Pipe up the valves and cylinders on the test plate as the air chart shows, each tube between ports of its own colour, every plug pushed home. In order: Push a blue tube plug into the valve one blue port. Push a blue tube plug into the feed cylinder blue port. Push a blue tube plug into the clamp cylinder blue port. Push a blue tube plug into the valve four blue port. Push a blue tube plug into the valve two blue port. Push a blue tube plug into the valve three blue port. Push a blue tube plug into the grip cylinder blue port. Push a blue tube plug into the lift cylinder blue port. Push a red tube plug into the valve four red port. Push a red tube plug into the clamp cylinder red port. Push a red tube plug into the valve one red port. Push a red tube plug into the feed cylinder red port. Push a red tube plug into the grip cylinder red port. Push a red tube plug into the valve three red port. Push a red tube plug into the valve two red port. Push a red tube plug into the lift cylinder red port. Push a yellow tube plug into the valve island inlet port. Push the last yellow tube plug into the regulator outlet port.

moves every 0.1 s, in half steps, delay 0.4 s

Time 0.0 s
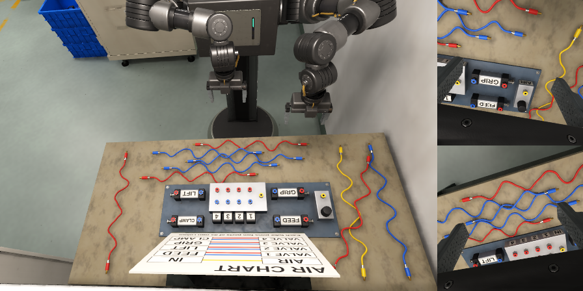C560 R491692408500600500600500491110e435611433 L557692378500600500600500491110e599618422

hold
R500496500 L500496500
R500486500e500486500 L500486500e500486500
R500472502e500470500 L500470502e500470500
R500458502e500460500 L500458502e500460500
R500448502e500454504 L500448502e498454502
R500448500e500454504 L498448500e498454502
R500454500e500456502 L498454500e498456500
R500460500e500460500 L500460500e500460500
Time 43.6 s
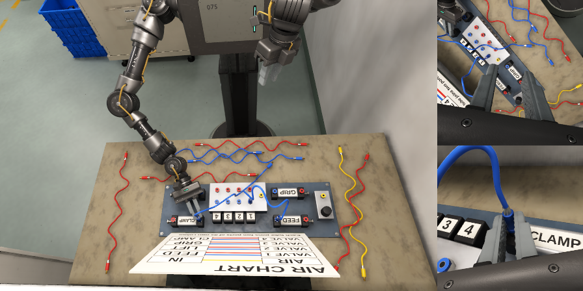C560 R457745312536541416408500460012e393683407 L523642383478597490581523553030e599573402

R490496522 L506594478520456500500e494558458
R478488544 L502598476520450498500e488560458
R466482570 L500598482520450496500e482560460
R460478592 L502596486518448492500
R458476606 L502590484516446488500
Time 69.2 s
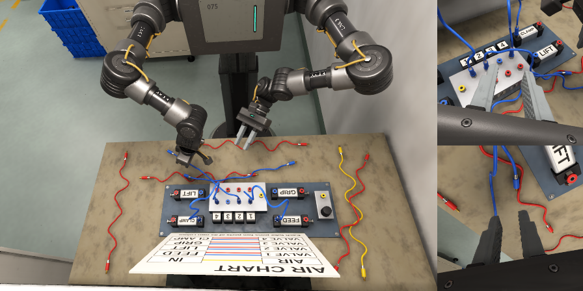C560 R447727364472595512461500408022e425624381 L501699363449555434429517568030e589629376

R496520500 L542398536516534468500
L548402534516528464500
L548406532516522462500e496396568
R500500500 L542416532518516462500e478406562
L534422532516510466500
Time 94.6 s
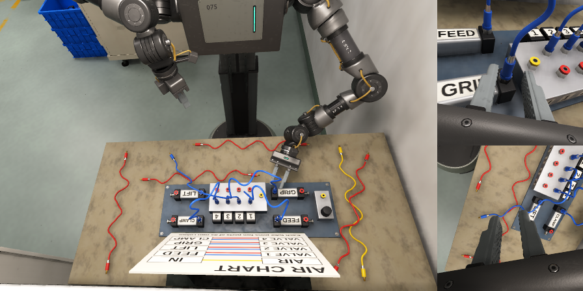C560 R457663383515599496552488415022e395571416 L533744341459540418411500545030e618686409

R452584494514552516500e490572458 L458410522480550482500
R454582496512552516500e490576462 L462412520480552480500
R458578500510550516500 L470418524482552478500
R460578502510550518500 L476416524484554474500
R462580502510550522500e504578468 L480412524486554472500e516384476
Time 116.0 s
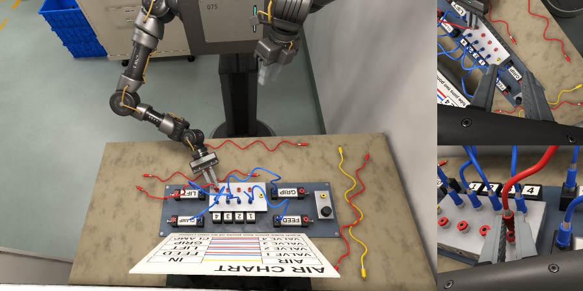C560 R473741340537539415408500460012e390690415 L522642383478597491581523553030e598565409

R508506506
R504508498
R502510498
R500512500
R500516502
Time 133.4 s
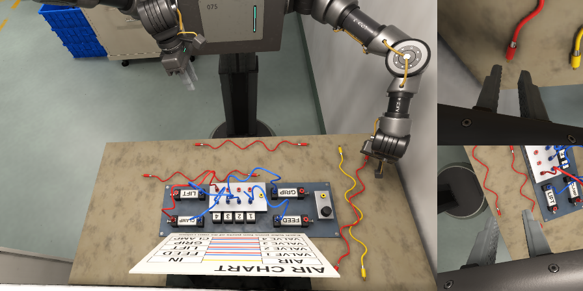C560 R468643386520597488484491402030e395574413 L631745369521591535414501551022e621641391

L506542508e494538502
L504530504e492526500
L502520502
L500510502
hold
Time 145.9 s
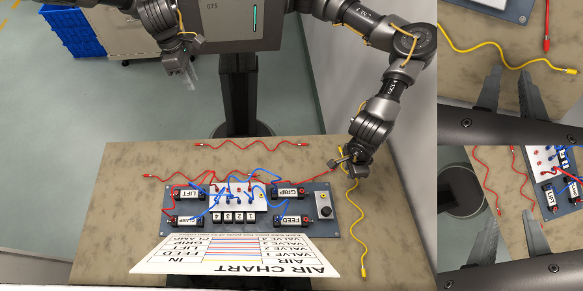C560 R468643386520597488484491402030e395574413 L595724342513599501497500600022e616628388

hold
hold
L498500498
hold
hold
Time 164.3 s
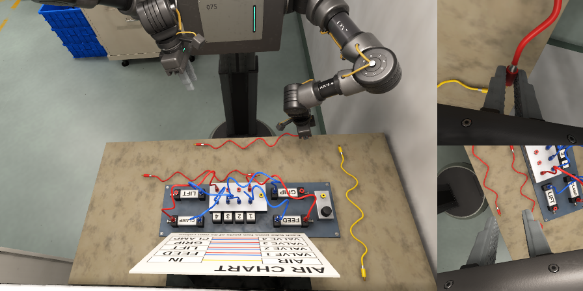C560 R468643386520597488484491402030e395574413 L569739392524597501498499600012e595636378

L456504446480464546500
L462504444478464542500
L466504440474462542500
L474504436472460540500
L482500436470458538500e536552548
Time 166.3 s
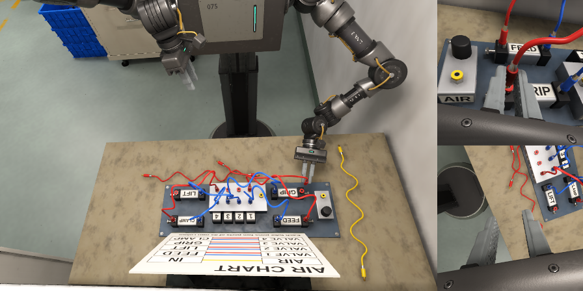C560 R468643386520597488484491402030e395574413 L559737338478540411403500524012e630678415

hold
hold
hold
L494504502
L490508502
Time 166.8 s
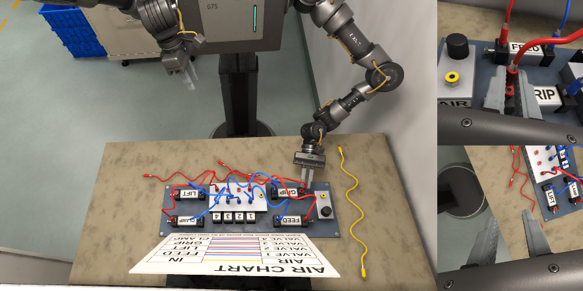C560 R468643386520597488484491402030e395574413 L559739335479540411403500523012e628679413

L492512498
L496512494
L498516496
L498518500
L500520502
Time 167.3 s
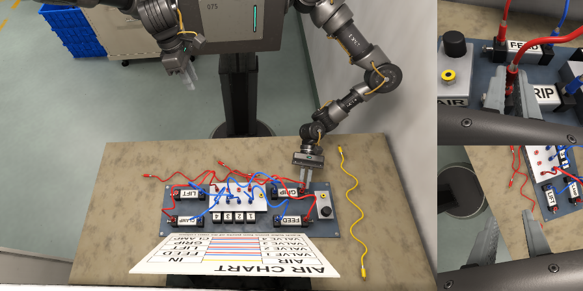C560 R468643386520597488484491402030e395574413 L558741335479540411403500524012e627680413

L500522500
L500522500
L500526500
hold
hold
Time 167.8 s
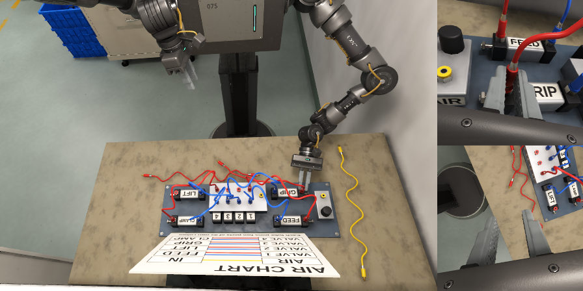C560 R468642387520597488484491402030e395574413 L557743335478539411403500524012e625682412

L500508498
L500502498
L500498498
L500496498
L500494498
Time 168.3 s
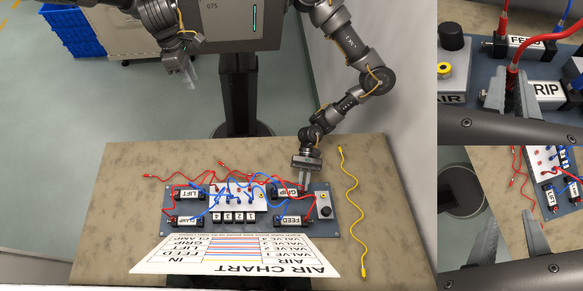C560 R468642387520597488484491402030e395574413 L557745335479538410403500523012e624683413

hold
hold
L500498500
L500500500498500500518
hold
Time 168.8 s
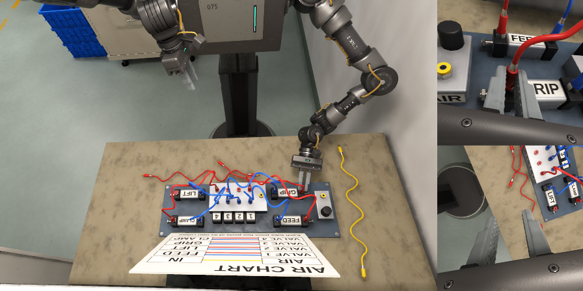C560 R468643386520597488484491402030e395574413 L557745335478541411403500524012e625682413

hold
hold
L500502504500500500492
L504492522
L510482546
L514478574500500502500e532494530
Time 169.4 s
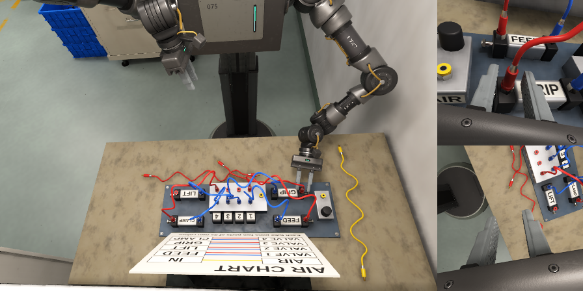C560 R468643386520597488484491402030e395574413 L557745335478540411403500524030e624682413

L508476590502502506500
L472482572512510522500
L432490546524518540500
L418494528532520548500
L422496522540518548500
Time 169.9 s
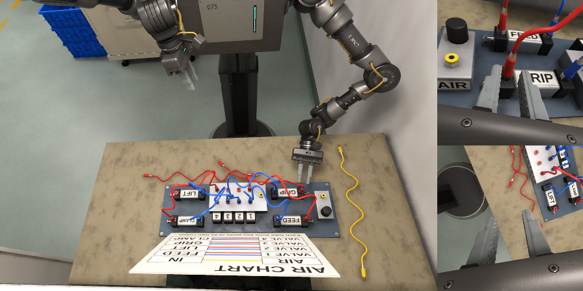C560 R468643386520597488484491402030e395574413 L559742344478540411403500524022e629682417

L430494520546514542500e502452464
L434490522550512540500e496450458
L436486522554510534500
L438486520558508528500
L434484514562506520500
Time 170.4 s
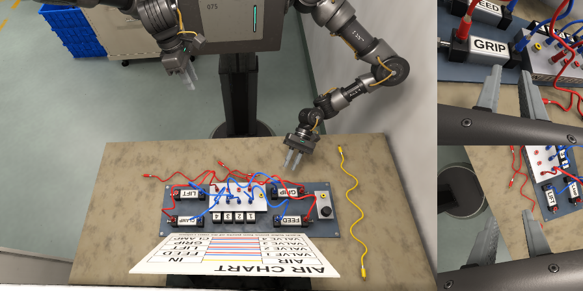C560 R468643386520597488484491402030e395574413 L544739356453547425413463531022e633676417

L434488514564504512500
L436492512564498502500
L438494512564494492500
L438494510562492484500e406452420
L436496510560488480500e394452424
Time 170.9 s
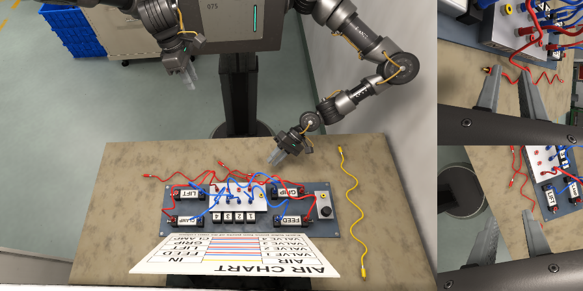C560 R468643386520597488484491402030e395574413 L527736361433559456431429509022e629665405

L432496514556486474500
L428496516552484468500
L424498518550482466500
L426504520546480464500
L426508522540480464500
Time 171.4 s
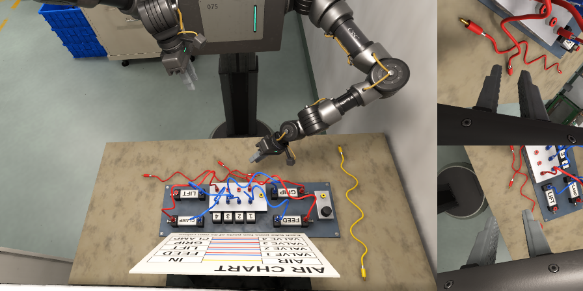C560 R468643386520597488484491402030e395574413 L510734364439578491428440465022e608654386

L432516524534482468500
L442532522522488478500
L456546516510494488500
L474546510
L488538506
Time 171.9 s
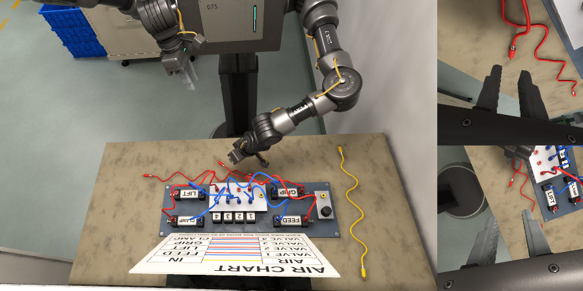C560 R468643386520597488484491402030e395574413 L491735369463591521426485435022e570648375

L496520500
hold
hold
L500500502
L500502502
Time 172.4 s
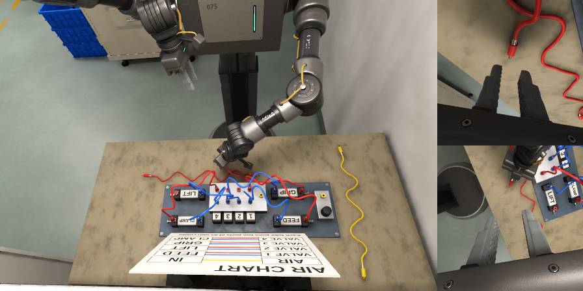C560 R468643386520597488484491402030e395574413 L480745373472591529429501430022e551655377

L496514502496498498500
L492528506494498494500
L490542512492498492500
L488550514490496490500
L488548512492496492500
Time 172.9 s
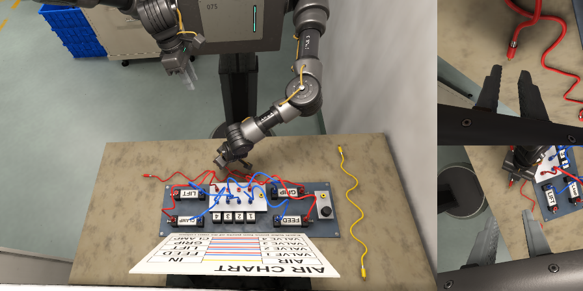C560 R468643386520597488484491402030e395574413 L480746373472591529429500430022e550655377

L492538508494498494500
L496528506
L498520502
hold
L500504500
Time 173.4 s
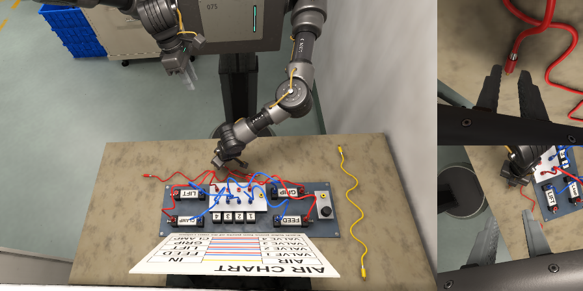C560 R468643386520597488484491402030e395574413 L477757376477595522431500428022e544661380

hold
L500500500500500500478
hold
hold
hold
hold
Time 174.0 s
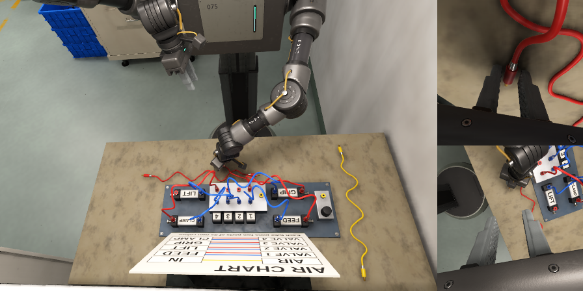C560 R468643386520597488484491402030e395574413 L477761376479595521431500428022e541664382

hold
L502492502
L502480502e510480492
L500464500
L500452500500500500500
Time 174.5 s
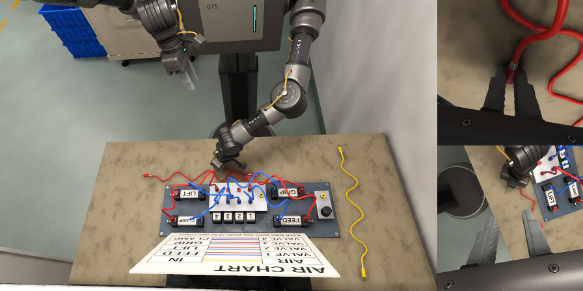C560 R468643386520597488484491402030e395574413 L476761376479595521431500428012e541664382

L500448500
L500452498
L500466500
hold
hold
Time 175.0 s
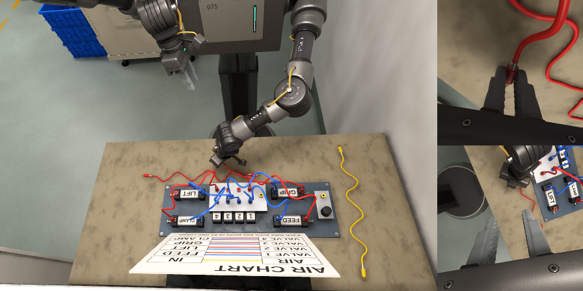C560 R468643386520597488484491402030e395574413 L477753376478595520431500428012e543659380

L500500500
hold
L500488500
L498470498496502502500
L498464494488508508500
L502474490474516518500
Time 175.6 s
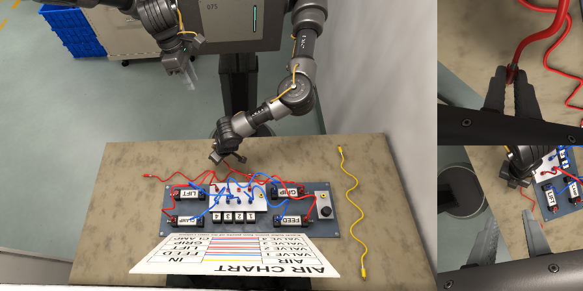C560 R468643386520597488484491402030e395574413 L477748376479595521431500428012e545655378

L504482488460522526500
L504486484452526528500
L506488482448526524500e560496494
L506488482446524520500
L504486480442520516500
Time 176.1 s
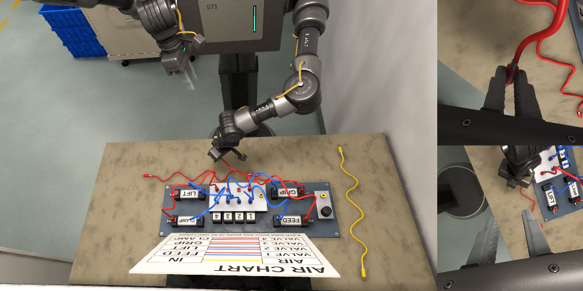C560 R468643386520597488484491402030e395574413 L476742375474596513427489433012e551651376

L508490476440518512500
L512492472440516508500
L516496470438512502500e520524506
L520498468438506492500
L522498466440500484500
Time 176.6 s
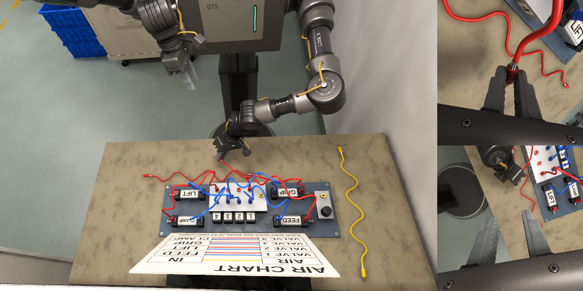C560 R468643386520597488484491402030e395574413 L478738370454586476421449466012e566651375

L518498468442496474500
L518494468446490466500
L516490468452486460500
L516488468458482456500
L512488464464480454500
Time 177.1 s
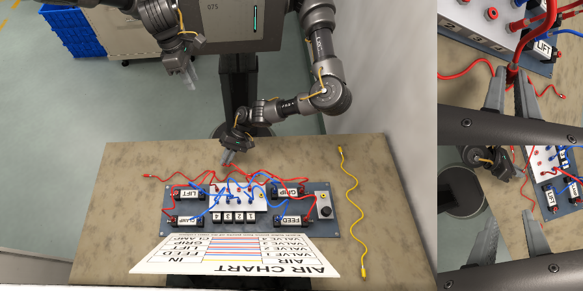C560 R469643386520597488484491402030e395574413 L482737362453563439417444505012e568656376

L506488458470478454500
L500498452478482464500
L494516448488490480500
L492528450
L496528464
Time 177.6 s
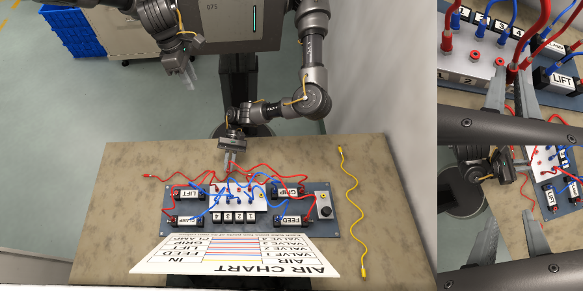C560 R468643386520597488484491402030e395574413 L487734353482545412402482510012e558669381

L500520478
L502510492
L500502500
hold
hold
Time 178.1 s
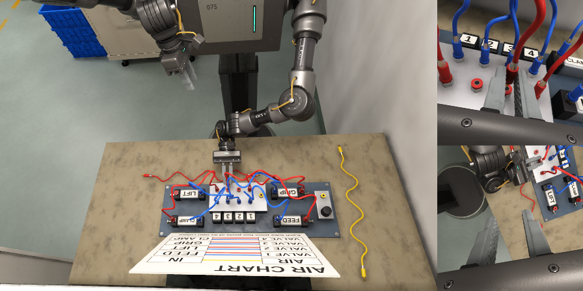C560 R468643386520597488484491402030e395574413 L486738341498536407400500503012e549673384

hold
L496506502
L494510502
L494512502
L498512498
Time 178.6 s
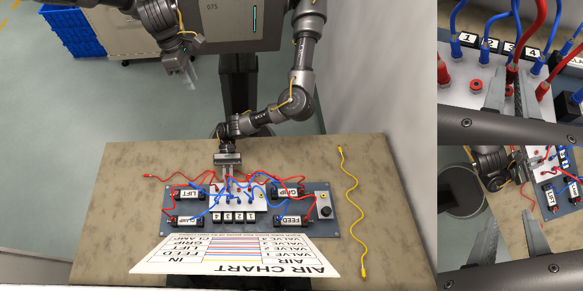C560 R468643386520597488484491402030e395574413 L486740340497537407400500503012e549673384

L500514498
L500514498
L500516500
L502518500
L502522500
